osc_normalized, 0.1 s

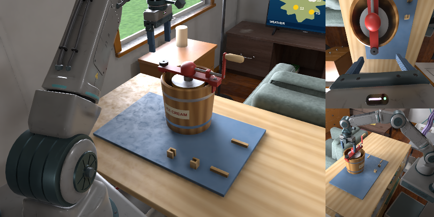R 619 329 326, 0 0 -100, -96 -26 0, 95. Base. Camera -44 -383 705, 56 61 -56, 71 -70 -5

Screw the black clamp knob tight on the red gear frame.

[-0.093, -0.055, 0.037, 0.000, 0.000, 0.000, -0.93, 0.000, 0.000, 0.000]
